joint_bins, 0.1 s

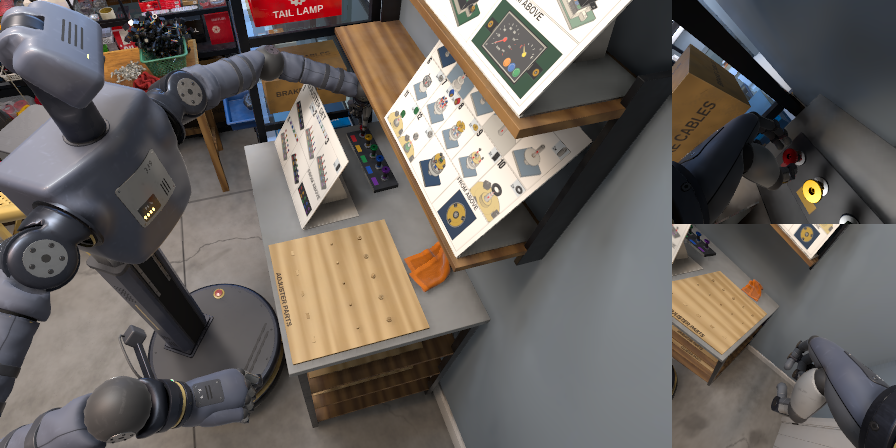R joints 37 77 -19 122 92 -74 -2, 441 -300 352, 0 0 -100, 76 65 0, 11, tips 17 28 107, 17 66 108, 6 43 74, -10 40 66, -21 39 60. L joints 35 73 -55 54 58 -70 102, 383 744 75, 6 -13 -99, 39 -91 14, 29, tips 15 -25 124, 24 -69 125, 6 -69 126, -10 -41 65, -21 -39 59. Torso joints 789. Base. Camera 661 -401 1082, -19 55 -81, 95 31 -1

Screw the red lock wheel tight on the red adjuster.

128 129 128 128 128 128 128 31 128 128 128 128 128 128 128 128 128 128 128 128 128 128 128 137 117 131 107 124 116 143 78 128 128 128 128 128 128 128 128 128 128 128 128 128 128 128 128 128 128 128
